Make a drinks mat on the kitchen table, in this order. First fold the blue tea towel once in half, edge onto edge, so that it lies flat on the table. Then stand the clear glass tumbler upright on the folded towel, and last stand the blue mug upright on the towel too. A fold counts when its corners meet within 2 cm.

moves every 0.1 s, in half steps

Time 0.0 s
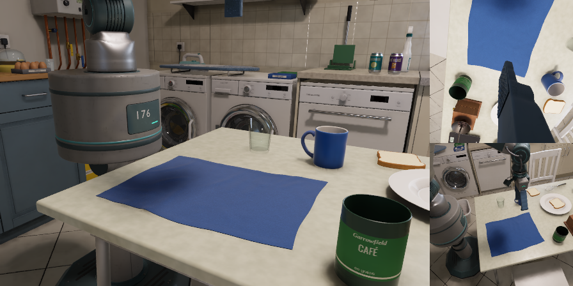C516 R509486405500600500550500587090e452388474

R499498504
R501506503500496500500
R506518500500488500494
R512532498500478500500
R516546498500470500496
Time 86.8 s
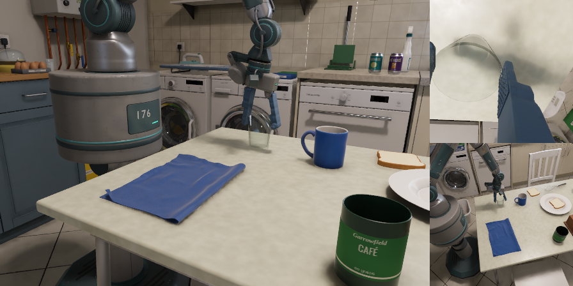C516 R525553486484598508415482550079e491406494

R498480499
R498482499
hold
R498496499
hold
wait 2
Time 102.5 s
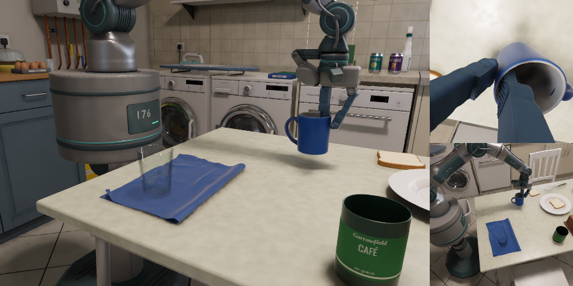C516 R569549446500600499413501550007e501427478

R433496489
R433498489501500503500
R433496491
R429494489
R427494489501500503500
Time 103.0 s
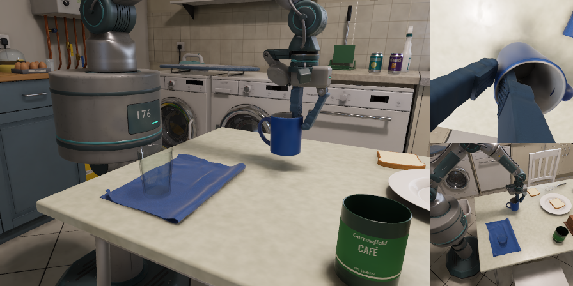C516 R551549443500600500413500550007e492417476

R426496486
R426496486
R425496488501500503500
R427496489
R430496487
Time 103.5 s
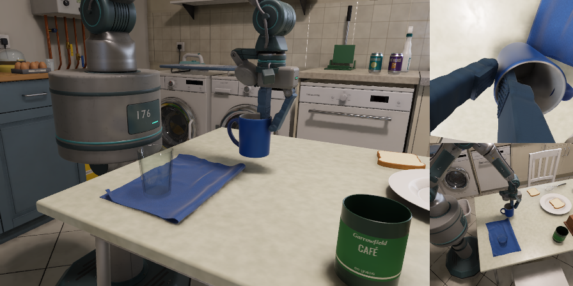C516 R531549439499600500413499550007e484409472

R430494486501500503500
R430494486
R432494486
R432496488
R432496488
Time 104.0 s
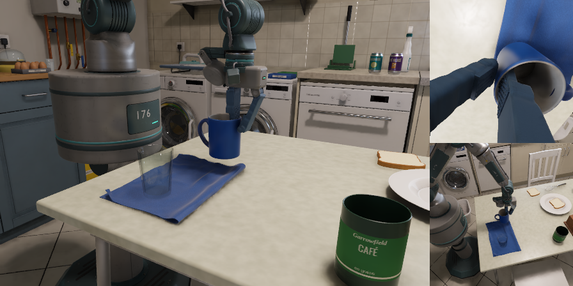C516 R512548435499600501413499550007e475404468

R432496486501500503500
R433496489
R435498490
R443506493
R454512492
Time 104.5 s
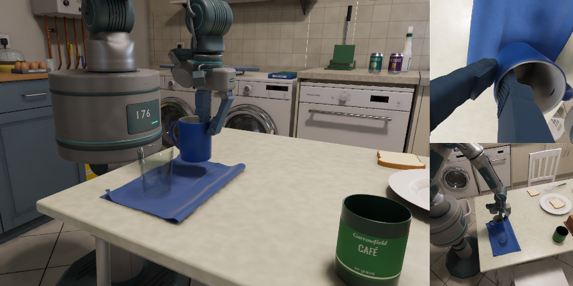C516 R496550432498600501413498550007e467401464

R465514495
R477510498
R488504502
R495498502
R499496502499500502500
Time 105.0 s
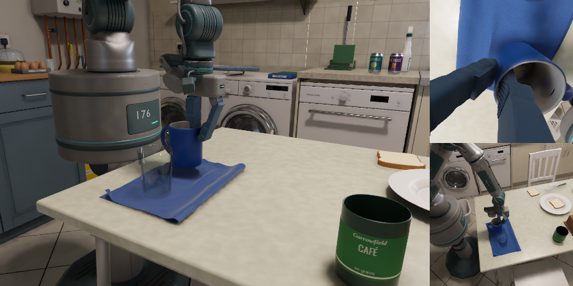C516 R491552431498600501413497550007e465402461

R499496502
hold
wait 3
R500496504
hold
hold
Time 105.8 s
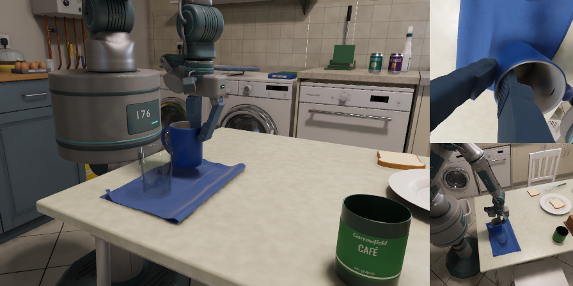C516 R492553431497600501413497550007e466402461

hold
R499498502
R499504502
R499508502
R499508502
R499506502
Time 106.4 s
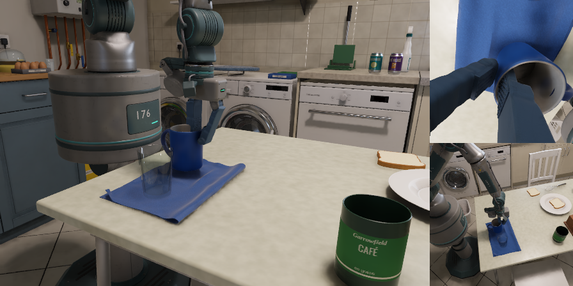C516 R492555431498600501413497550007e467404460

R499504502
R499502502
R499502504
R499500504
R499500502
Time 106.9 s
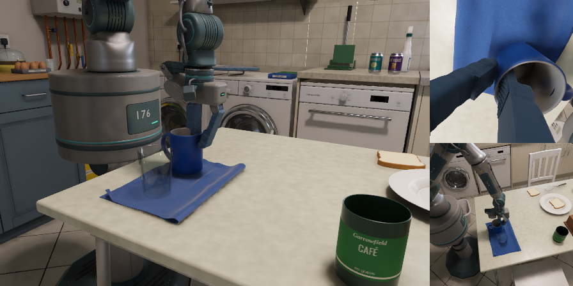C516 R492557431497600501413497550007e468405459

hold
R499498502
R499498502
hold
R499498502
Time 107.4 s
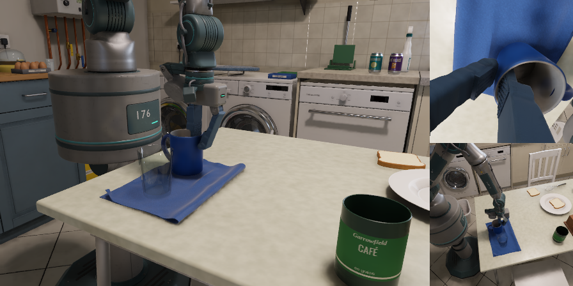C516 R492557431497600501413497550007e468405459

hold
R499498502
R499498502
R499500502
hold
